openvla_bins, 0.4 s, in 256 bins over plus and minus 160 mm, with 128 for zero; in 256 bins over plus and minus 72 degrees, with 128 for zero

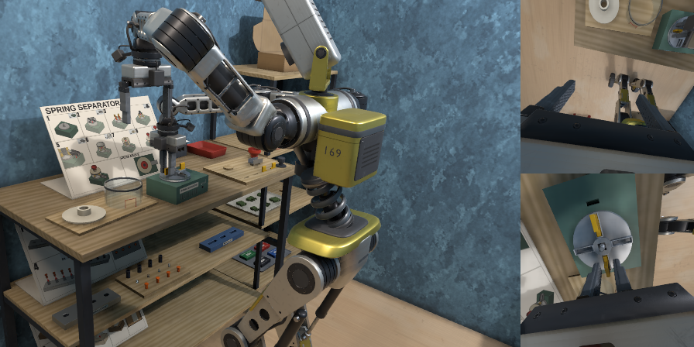R -297 -11 1414, -8 94 33, 85 24 -48, 22. L -275 -142 1075, -8 94 33, 61 -22 76, 110. Base. Camera 573, 8 -94 -33

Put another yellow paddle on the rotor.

130 112 122 128 128 128 52 128 128 128 128 128 128 255 128 128 128
